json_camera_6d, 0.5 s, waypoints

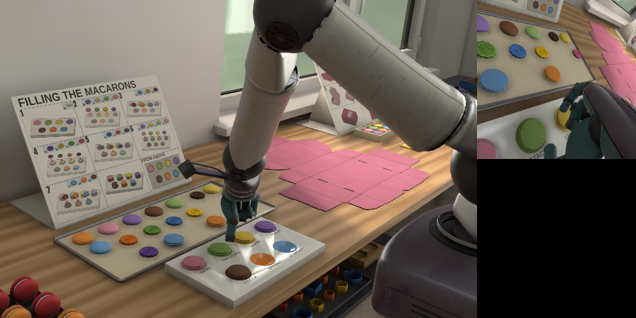R -19 152 1170, -7 94 34, 0 -34 94, 32, tips 16 15 108, 16 79 109, 7 44 73, -9 40 65, -21 39 58. Camera 599, 7 -94 -34
{"arm": {"position": [-0.019, 0.152, 1.170], "rotation": [-0.998, -0.065, -0.022, 0.002, -0.343, 0.939], "gripper": 0.032, "thumb": [0.016, 0.015, 0.108], "index": [0.016, 0.079, 0.109], "middle": [0.007, 0.044, 0.073], "ring": [-0.009, 0.040, 0.065], "little": [-0.021, 0.039, 0.058]}}

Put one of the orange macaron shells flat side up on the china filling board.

{"arm": {"position": [-0.046, 0.122, 1.288], "rotation": [-0.997, -0.069, -0.024, 0.002, -0.349, 0.937], "gripper": 0.032, "thumb": [0.016, 0.014, 0.109], "index": [0.015, 0.079, 0.109], "middle": [0.007, 0.044, 0.074], "ring": [-0.009, 0.040, 0.066], "little": [-0.021, 0.039, 0.058]}}
